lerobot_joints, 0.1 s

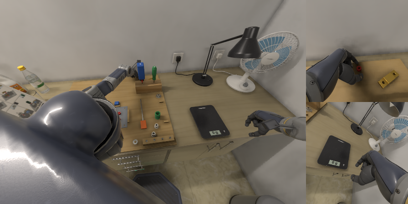R joints 34 53 -49 102 46 -93 7, 519 -127 177, 0 0 -100, 86 50 0, 17, tips 15 24 125, 15 69 126, 6 43 74, -10 40 66, -22 40 59. L joints 67 66 -78 41 60 -33 49, 598 634 27, 44 -22 -87, -46 -89 -1, 21, tips 15 -22 124, 15 -72 125, 7 -44 74, -10 -41 66, -21 -39 60. Torso joints 522. Base. Head 40 50. Camera 92 51 609, 49 41 -77, 64 -76 0
{"right_j1.pos": 33.7, "right_j2.pos": 53.4, "right_j3.pos": -48.7, "right_j4.pos": 102.1, "right_j5.pos": 46.0, "right_j6.pos": -93.3, "right_j7.pos": 7.3, "right_grip.pos": 18, "right_thumb_x.pos": 14.8, "right_thumb_y.pos": 24.3, "right_thumb_z.pos": 124.8, "right_index_x.pos": 14.9, "right_index_y.pos": 69.3, "right_index_z.pos": 125.8, "right_middle_x.pos": 6.4, "right_middle_y.pos": 43.1, "right_middle_z.pos": 73.9, "right_ring_x.pos": -10.2, "right_ring_y.pos": 40.4, "right_ring_z.pos": 65.9, "right_little_x.pos": -21.8, "right_little_y.pos": 39.5, "right_little_z.pos": 59.4, "left_j1.pos": 67.3, "left_j2.pos": 65.8, "left_j3.pos": -77.6, "left_j4.pos": 41.4, "left_j5.pos": 60.4, "left_j6.pos": -33.3, "left_j7.pos": 49.4, "left_grip.pos": 22, "left_thumb_x.pos": 14.7, "left_thumb_y.pos": -21.6, "left_thumb_z.pos": 124.0, "left_index_x.pos": 15.0, "left_index_y.pos": -72.0, "left_index_z.pos": 125.2, "left_middle_x.pos": 6.7, "left_middle_y.pos": -43.6, "left_middle_z.pos": 74.5, "left_ring_x.pos": -10.3, "left_ring_y.pos": -40.5, "left_ring_z.pos": 66.0, "left_little_x.pos": -21.3, "left_little_y.pos": -39.2, "left_little_z.pos": 59.6, "t1.pos": 521.8, "forward.pos": 0.0, "left.pos": 0.0, "turn_left.pos": 0.0, "pan.pos": 40.1, "tilt.pos": 49.9}

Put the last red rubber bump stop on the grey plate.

{"right_j1.pos": 33.6, "right_j2.pos": 53.4, "right_j3.pos": -48.7, "right_j4.pos": 102.0, "right_j5.pos": 46.0, "right_j6.pos": -93.3, "right_j7.pos": 7.3, "right_grip.pos": 17, "right_thumb_x.pos": 15.2, "right_thumb_y.pos": 24.1, "right_thumb_z.pos": 124.9, "right_index_x.pos": 14.8, "right_index_y.pos": 69.2, "right_index_z.pos": 125.9, "right_middle_x.pos": 6.3, "right_middle_y.pos": 43.2, "right_middle_z.pos": 74.1, "right_ring_x.pos": -10.2, "right_ring_y.pos": 40.4, "right_ring_z.pos": 66.0, "right_little_x.pos": -21.3, "right_little_y.pos": 39.5, "right_little_z.pos": 59.1, "left_j1.pos": 67.2, "left_j2.pos": 65.7, "left_j3.pos": -77.7, "left_j4.pos": 41.3, "left_j5.pos": 60.3, "left_j6.pos": -33.2, "left_j7.pos": 49.5, "left_grip.pos": 18, "left_thumb_x.pos": 14.8, "left_thumb_y.pos": -25.6, "left_thumb_z.pos": 124.0, "left_index_x.pos": 15.0, "left_index_y.pos": -68.0, "left_index_z.pos": 125.2, "left_middle_x.pos": 6.6, "left_middle_y.pos": -43.6, "left_middle_z.pos": 74.6, "left_ring_x.pos": -10.4, "left_ring_y.pos": -40.6, "left_ring_z.pos": 66.1, "left_little_x.pos": -20.9, "left_little_y.pos": -39.4, "left_little_z.pos": 59.3, "t1.pos": 521.8, "forward.pos": -0.1, "left.pos": 0.1, "turn_left.pos": 0.0, "pan.pos": 40.1, "tilt.pos": 49.9}
